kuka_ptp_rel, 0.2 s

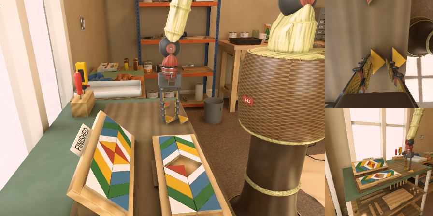R joints 15 26 47 91 0 15 89, 495 -121 44, 0 0 -100, -97 24 0, 38. Torso joints 373. Base. Camera 837 759 445, -31 -88 -37, -94 34 -1

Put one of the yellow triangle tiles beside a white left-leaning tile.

PTP_REL {A1 -1.39, A2 -2.34, A3 -0.58, A4 1.58, A5 -0.12, A6 1.33, A7 -3.49}
GRIP(32.7)
